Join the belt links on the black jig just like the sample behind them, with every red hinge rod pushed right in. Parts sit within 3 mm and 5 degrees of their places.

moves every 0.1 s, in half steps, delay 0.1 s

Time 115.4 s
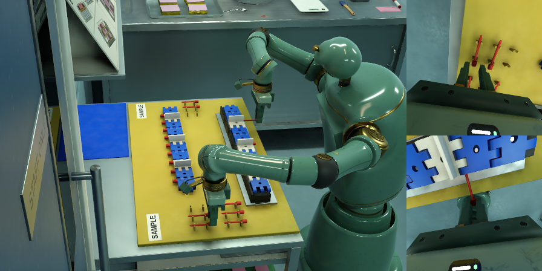C534 R561758665500600500486500599011e564707737 L517759531500600500485500599023e589714534

R490500500 L502510500
R490500500 L502510500
R490500500 L502508500
R490500498 L500508500
R490500498
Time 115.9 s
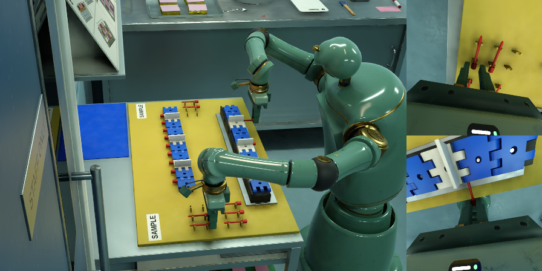C534 R558758664500600500486500599011e564707737 L517762532500600500485500599023e589716533

R488500497
R488500499
R490500500 L502498500
R490500500
R490500498
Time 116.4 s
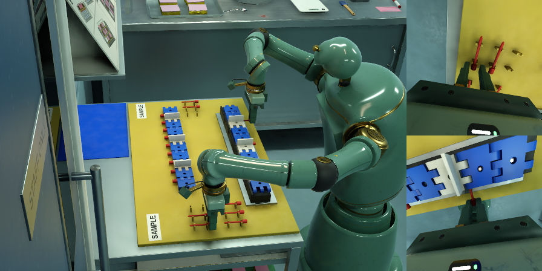C534 R555758664500600500486500599011e564707736 L517763531500600500485500599023e589716533

R488500497
R488500497
R490500500
R490500500
R490500500
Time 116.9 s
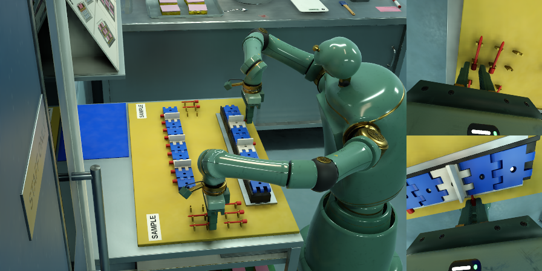C534 R552758663500600500486500599011e564707735 L517763531500600500485500599023e589716533

R490500498
R490500498
R490500498
hold
hold
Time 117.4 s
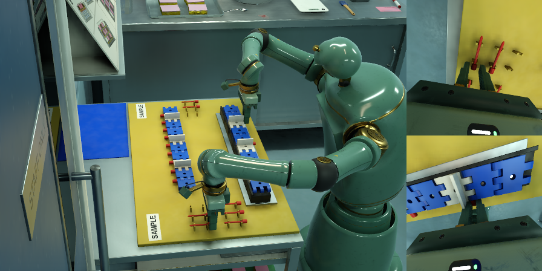C534 R549758663500600500486500599011e563707734 L517762531500600500485500599023e589716533

hold
R500500500500500500514 L500498500500498500478
R500500500500500500512
hold
hold
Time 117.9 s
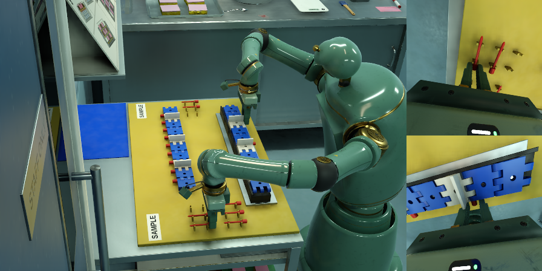C534 R549758663500600500486500599023e563707734 L517762531500600500484500599011e589716533

R502492502 L502490502
R504476502 L502476502
R504458502 L507452512
R504442500 L521426525
R500446502 L540420548
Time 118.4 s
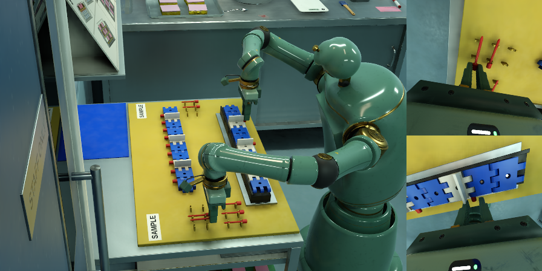C534 R550749663500600500486500599023e565703734 L520751535500600500484500599011e590711533

R496468504 L559436573
R481488517 L570462589500500500500
R459498534 L578482597
R434498553 L582494602
R415500568500498500500 L584498602
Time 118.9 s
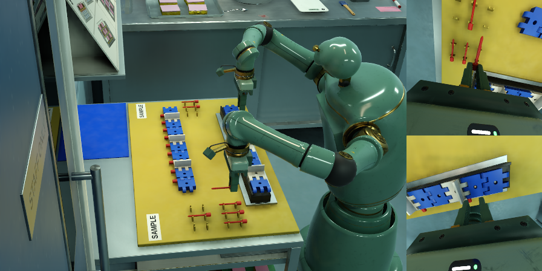C534 R541746670500600500486500599023e567700737 L537744556499600499484501599011e600708527

R405504578 L584498604
R403512580 L582498604504500498500
R401526580 L584500604
R405546576 L582500602
R417552567 L582500602
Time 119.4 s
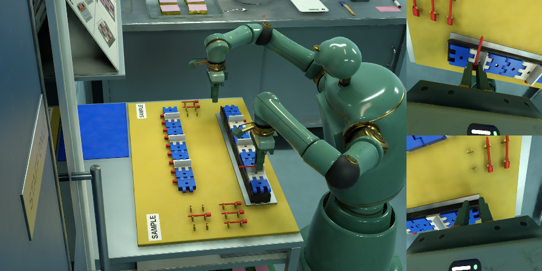C534 R514753692501600499486501599023e567704741 L560744585499600499484501599011e599708527

R438542549502498502500 L580500599
R463524530 L572510587
R483508513 L555524566
R496502504500500502500 L536540544504502500500
L519552523
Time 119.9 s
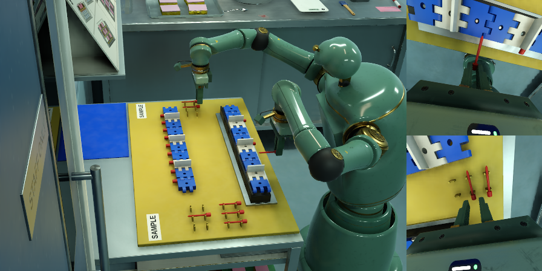C534 R507758698501600500485500599023e565708740 L573749602499600499485501599011e590709534

L508548508
R500498498 L504530502
L502512500
L502504500
hold
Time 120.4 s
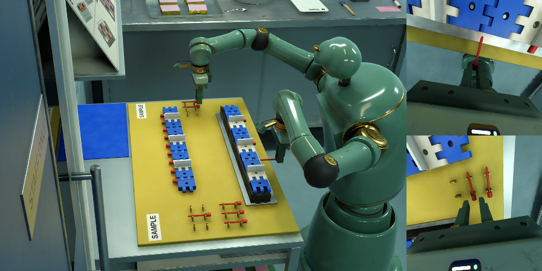C534 R506757698500600500485500599023e565708740 L574756603499600500485500599011e589714533

R502500500
hold
R502500500 L500498500
R502504500 L498498500
R504508500500502500500 L496500498
R504510500 L492500498
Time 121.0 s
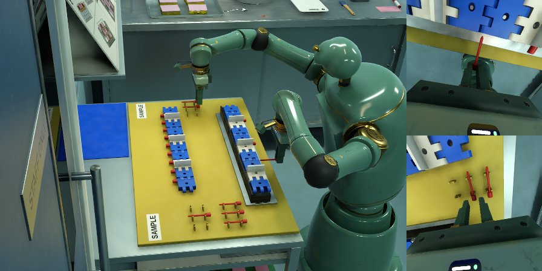C534 R507759698500600500486500599023e565709740 L573757603500600500485500599011e589714533

R502508500 L490500498
R500510500 L490498500
R500510500 L490498500
R502510500 L490498498
R502510500 L490500498
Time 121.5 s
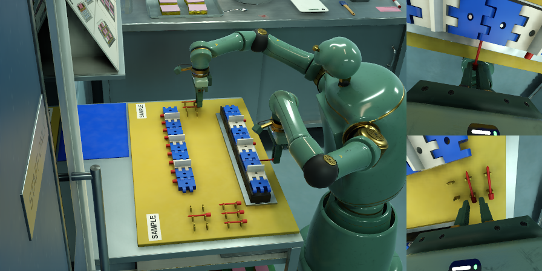C534 R507762697500600500486500599023e565710741 L570756602500600500485500599011e589714534

R502510500 L490500498
R500510500 L490500500
R500508500 L490498500
R502506500 L490498498
L490498498
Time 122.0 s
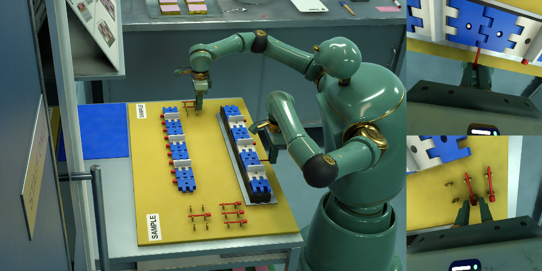C534 R507764698500600500486500599023e565712741 L567756602500600500485500599011e588714534

L490498498
L490500500
L490500500
L490498500
L490498498
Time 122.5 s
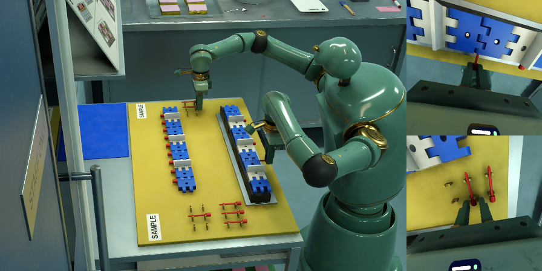C534 R507764698500600500486500599023e565712741 L564756602500600500485500599011e588714534

L490500498
L488500497
L488498499
L490498500
L490498498
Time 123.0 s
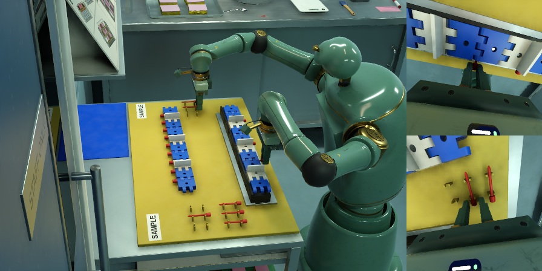C534 R507765698500600500486500599023e565712741 L561756601500600500485500599011e587713535

L490500498
L492500498
L494498500
hold
hold
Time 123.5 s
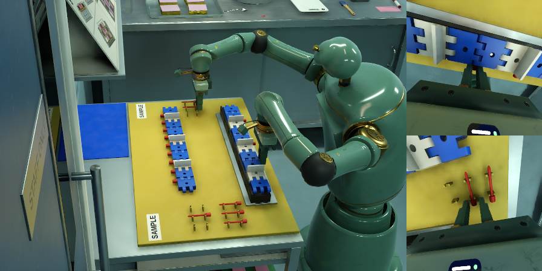C534 R507765698500600500486500599023e565712741 L559756601499600500485500599011e587713535

hold
R500498500500500500478 L502500500500500500514
L502500500500500500512
hold
hold
R502490500 L502490500
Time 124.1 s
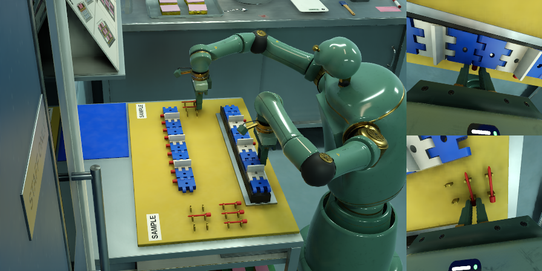C534 R507764697500600500486500599011e564712741 L559756601499600500485500599023e587713535

R502474500 L504476500
R510454498 L502458496
R524438493 L499442486
R549444484 L490446464
R579464473 L479468435498500498500
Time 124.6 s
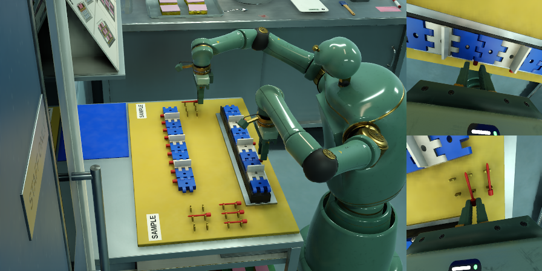C534 R510755696500600500486500599011e567705742 L559747599499600500485499599023e590708534

R604486464 L470488409
R616496461 L465498392
R624498457 L461502380
R626498457500500500500 L459508376
R622500459 L459524378
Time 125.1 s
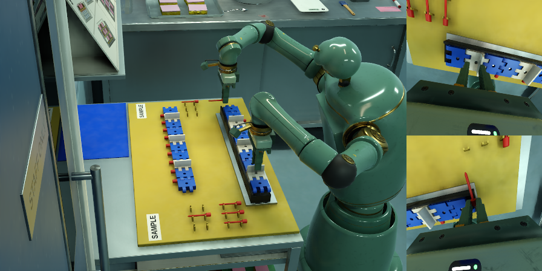C534 R541752685499600500486500599011e572704751 L549745570500600501485499599023e602710525

R616500461500498498500 L461544382
R595500468 L464552394496500500500
R567500477 L473544417
R541508488 L484528447
R518518495 L493512476
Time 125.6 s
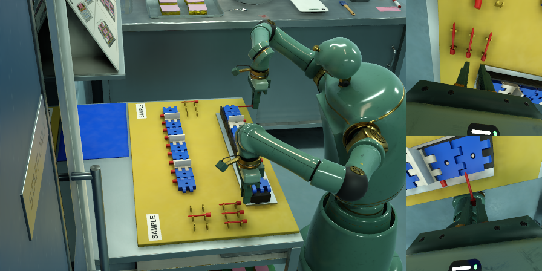C534 R561752678499600500485500599011e572704750 L541755547501600501485500599023e607715521

R506526498
R500528500
R500522500 L500498500
hold
R502500500
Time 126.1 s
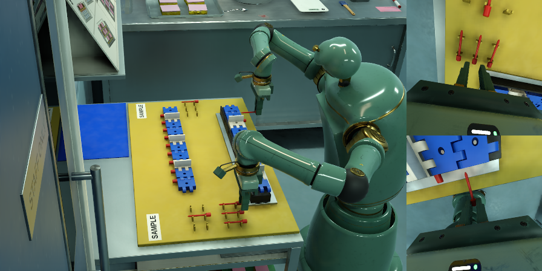C534 R562758678500600500485500599011e570707750 L540756545500600500485500599023e607715521

hold
hold
R500500500500502500500 L502502502
R496500498500504498500 L502504502
R494500496 L502506502
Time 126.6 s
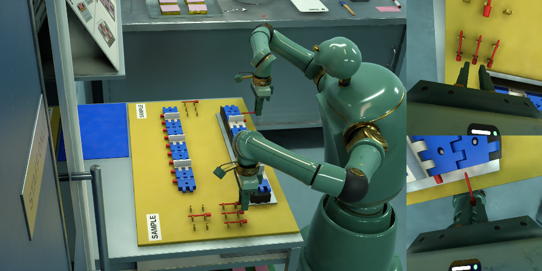C534 R562758678501600500486500599011e570708750 L540756545500600500485500599023e607716521

R492500496 L502508500500498500500
R490500498 L502510500
R490500500 L502510500
R490498500 L502510500
R488500499 L500508500
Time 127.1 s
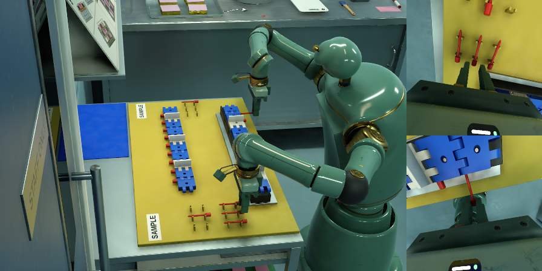C534 R559758677500600500486500599011e570708749 L541759545500600500484501599023e607717521

R488500497 L500510500
R490500498 L500510500
R490500498 L502510500
R490500500 L502508500
R488500499 L502508500
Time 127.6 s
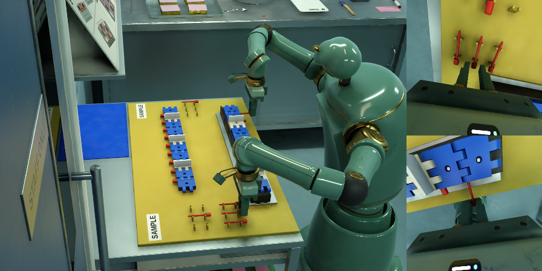C534 R556758677501600500486500599011e569708748 L541762545501600500484501599023e607718521

R488500499 L500508500
R490500498
R490500498
R488500497 L502500502
R488500499
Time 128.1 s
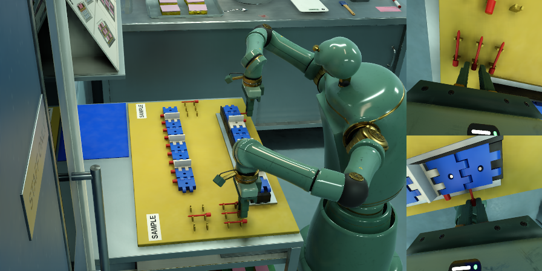C534 R553758676501600500486500599011e569707747 L540763545500600500484501599023e607719520

R490500500
R490500500
R490500498
R490500498
R490500498
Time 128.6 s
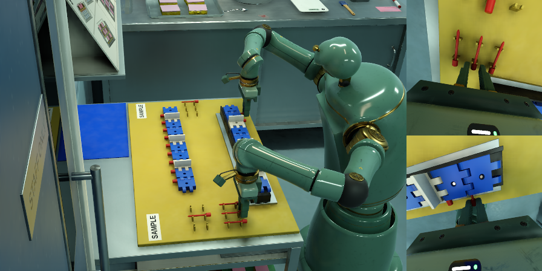C534 R550758676501600500486500599011e568707746 L541763545500600500484501599023e607719520

R488500499
R490500500
R490500500
R492500498
hold
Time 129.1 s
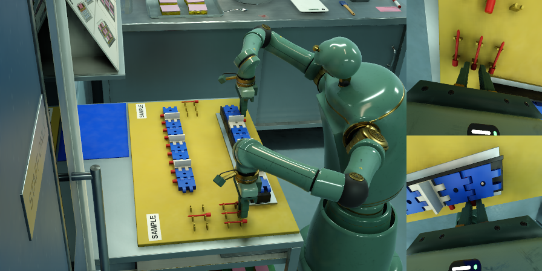C534 R547758675501600500487500599011e568707745 L540763545500600500484501599023e607719520

R500500500
hold
hold
R502500500500500500514 L500498500500500500478
R502500500500500500512 Le502492500
hold
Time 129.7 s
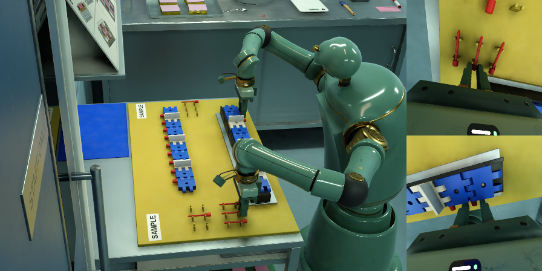C534 R547758675501600500486500599023e568707745 L540763545501600500484501599011e607718520

hold
R502492502 L502490502
R504482502 L502476502
R504472502 L508456506
R504470500 L517438515
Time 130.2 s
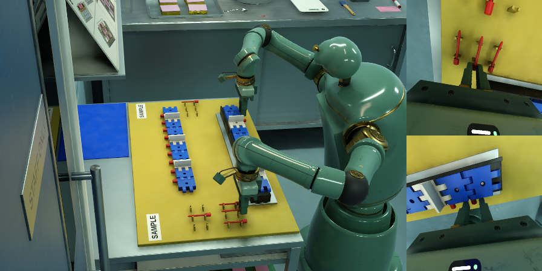C534 R548755676501600500486500599023e568706745 L541758546500600500484500599011e607716521

R492476506 L537444532
R475488519 L560464553500500500500
R452496538500500500503 L579484569
R428498555 L591494580502502500500
R411500568 L597498584
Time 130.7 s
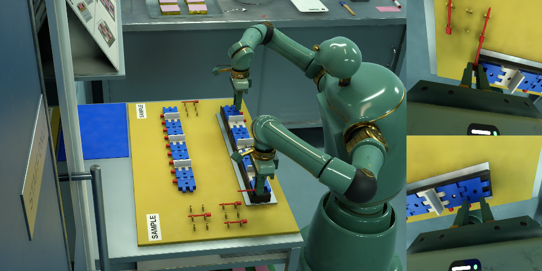C534 R538752683501600500486500599026e570704747 L557750560499600499485501599011e613715519

R403500574500498502500 L597500584
R399504578 L589500578
R397508578 L573500563502500498500
R407518570 L548502542
R424528557 L525506523
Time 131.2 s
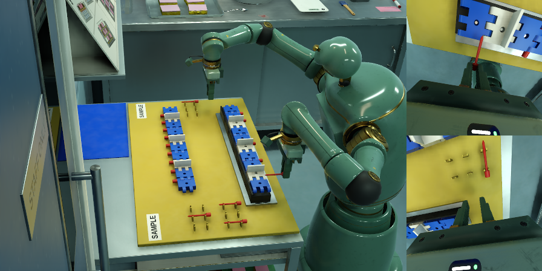C534 R513754702501600500486501599026e569706747 L577750577499600499485501599011e614715519

R448528540 L512516510
R473516521 L504530502e506508496
R490504508 L502530500
L502516500
R500498500 L502506500
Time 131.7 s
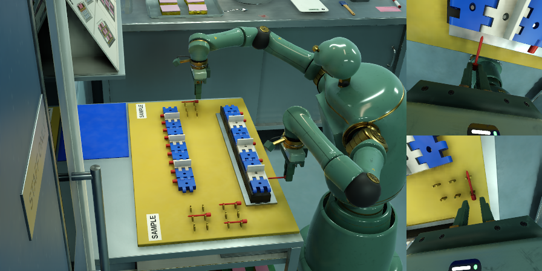C534 R505758708500600500485500599026e567709745 L578756579500600500485500599011e614716518

hold
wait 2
L500498500
L498500500500500502500
L494500500
L492500500
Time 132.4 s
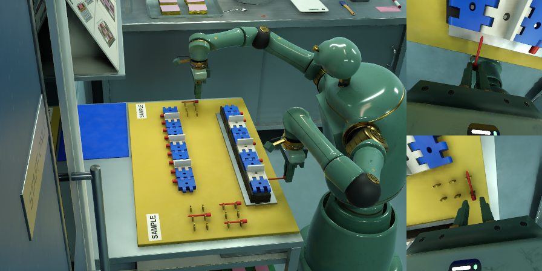C534 R505758708500600500485500599026e567708745 L577757578499600500485500599011e614717518

L490500500
L490500498
L490498498
L490498500
L490500500
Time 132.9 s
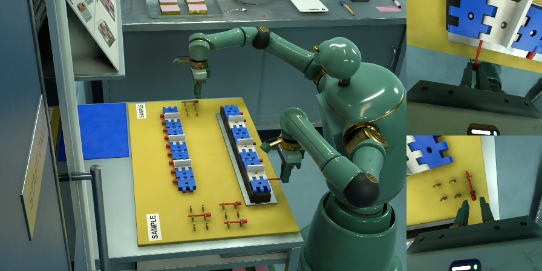C534 R505758708500600500485500599026e567708745 L574757578499600500485500599011e613716519

L488500497
L490498498
L490498498
L490500498
L490500500
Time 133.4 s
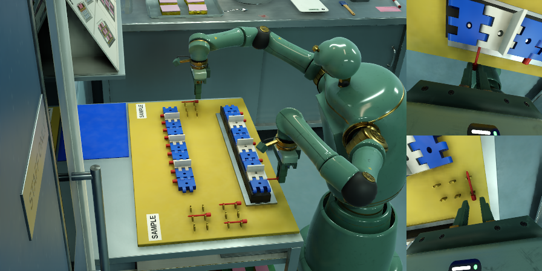C534 R505758708500600500485500599026e567708745 L571757577499600500485500599011e611716519

L490498500
L490498500
L490500498
L490500498
L490498498
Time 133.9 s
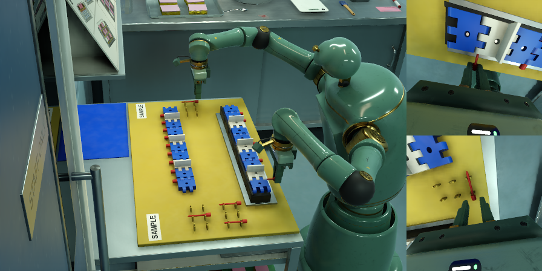C534 R505758708500600500485500599026e567708745 L568757577499600500485500599011e610716520

L490498500
L490498500
L490498498
L490498498
L490500498
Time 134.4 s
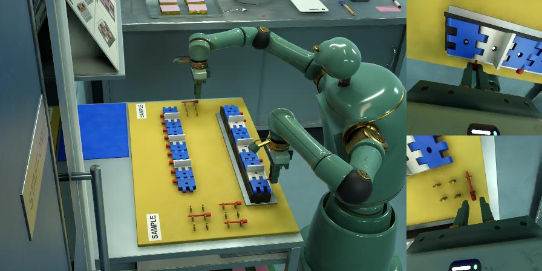C534 R505758708500600500485500599026e567708745 L565756577499600500485500599011e609716520

L490500500
L490498500
L492498498
hold
hold
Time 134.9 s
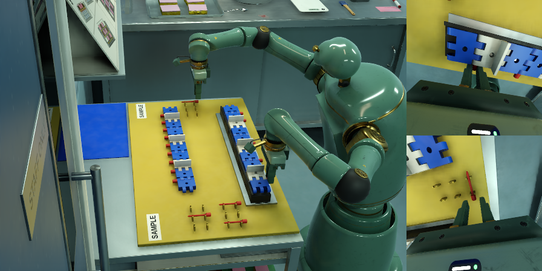C534 R505758708500600500485500599026e567708745 L563756576499600500485500599011e608715521

hold
L500500500500500500514
L500500500500500500512
hold
hold
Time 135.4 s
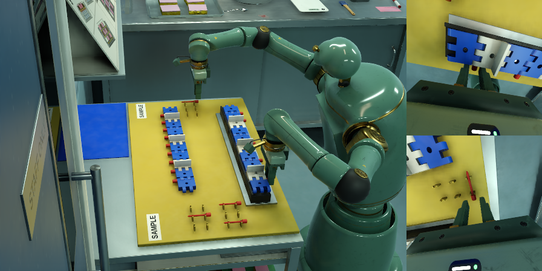C534 R505758708500600500485500599026e567708745 L563757576499600500485500599023e608715521

L502490500
L504476502
L502462498
L497454488
L483462467
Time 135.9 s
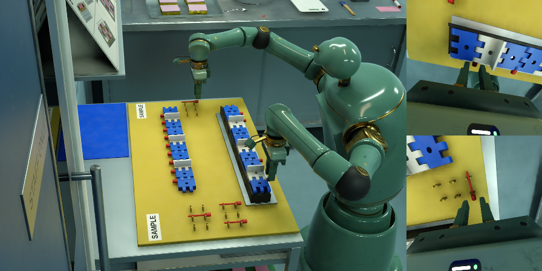C534 R505758708500600500485500599026e567708745 L562749574499600500485500599023e608713521

L470482441
L458496414500500498503
L448502396
L443512389498500500500
L443528387
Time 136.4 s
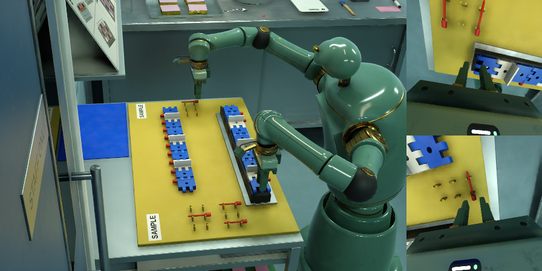C534 R505758708500600500485500599026e567708745 L549749550500600501485499599026e612714520

L450538400
L461538422e496508500
L474526449e494502502
L487512475
L496504492
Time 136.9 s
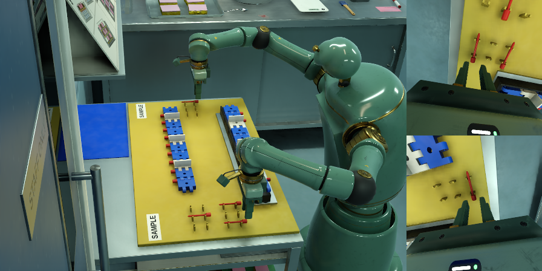C534 R505758708500600500485500599026e567709745 L542756535500600501485499599026e611716519

hold
hold
hold
L502506502
L502512502
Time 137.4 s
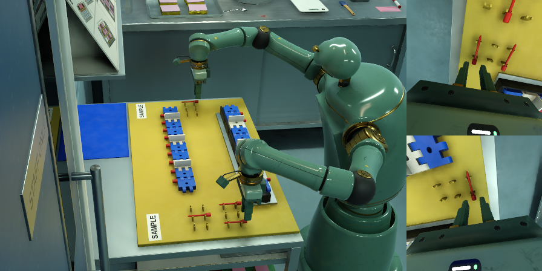C534 R505758708500600500485500599026e567708745 L542757535500600500485500599026e611716519

L502522502500498500500
L502528500
L502526500
L502516500
L502508500
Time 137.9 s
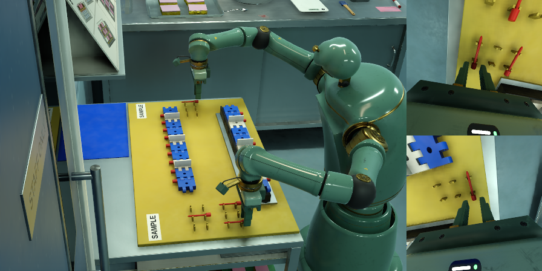C534 R505758708500600500485500599026e567709745 L542763536500600500484500599026e611719519

hold
hold
hold
L500498500500500500475
hold
hold
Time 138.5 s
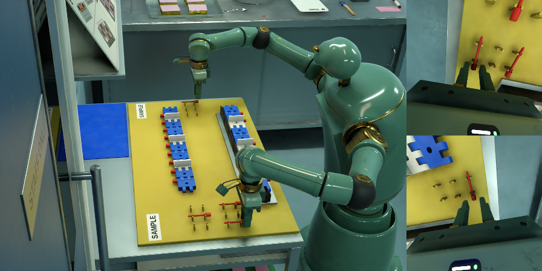C534 R505758707500600500485500599026e567709745 L542763535500600500484500599011e611719519

hold
L502490502
L502474502
L506450510
L511428520
